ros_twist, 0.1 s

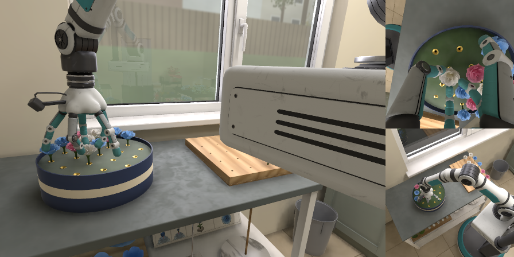R 599 250 137, 1 0 -100, 75 -66 1, 38, tips 0 -27 146, 89 -29 145, 16 22 147, -16 22 147, -90 -29 145. Base. Camera 8 370 347, 76 -59 -28, -61 -79 3

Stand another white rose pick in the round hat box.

twist: {linear: {x: 0.002, y: 0.000, z: -0.015}, angular: {x: 0.00, y: 0.00, z: 0.00}}
gripper: {position: 0.023}
thumb: {thumb_x: 0.000, thumb_y: 0.000, thumb_z: 0.000}
index: {index_x: 0.000, index_y: 0.000, index_z: 0.000}
middle: {middle_x: 0.000, middle_y: 0.000, middle_z: 0.000}
ring: {ring_x: 0.000, ring_y: 0.000, ring_z: 0.000}
little: {little_x: 0.000, little_y: 0.000, little_z: 0.000}
cmd_vel: {linear: {x: 0.000, y: 0.000}, angular: {z: 0.00}}
